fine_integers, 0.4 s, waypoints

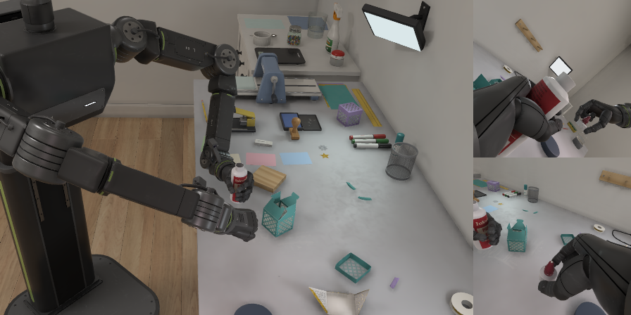R 559 113 928, -38 29 -88, 60 80 -1, 12, tips 12 22 105, 12 56 105, 6 38 53, -9 36 47, -18 35 43. L 464 225 917, 49 -87 10, -86 -49 -11, 2, tips 12 -29 102, 18 -45 105, 4 -42 104, -11 -40 101, -23 -45 91. Camera 1042 -527 1685, -50 65 -57, 76 64 6
55927,11265,92777,-8481,-25200,-2096,1222,1226,2207,10458,1242,5572,10503,575,3807,5257,-886,3615,4680,-1821,3466,4294,46442,22537,91681,14574,-9715,17184,197,1168,-2924,10239,1801,-4548,10461,369,-4213,10364,-1057,-3974,10127,-2289,-4516,9081

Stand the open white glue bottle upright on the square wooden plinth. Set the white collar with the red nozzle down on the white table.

56393,13268,87989,-12110,-24005,-3072,0,1334,3656,10057,1428,4250,10112,572,3759,5331,-904,3637,4640,-1762,3383,4364,45079,35304,91772,18646,-5894,20258,0,1147,-3571,10116,1727,-4017,10246,369,-4232,10379,-1059,-3980,10126,-2246,-4518,9068
